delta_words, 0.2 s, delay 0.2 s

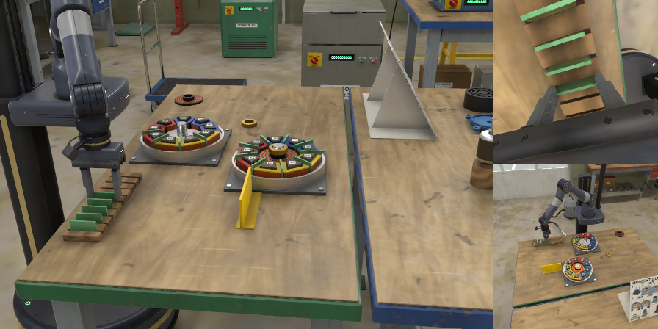R -350 601 1126, 0 100 0, -99 0 13, 57. Base. Camera 641, -1 43 90, 100 3 0

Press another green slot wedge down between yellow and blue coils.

R up 25 away 1 tipaway 0 close 8 B500500500
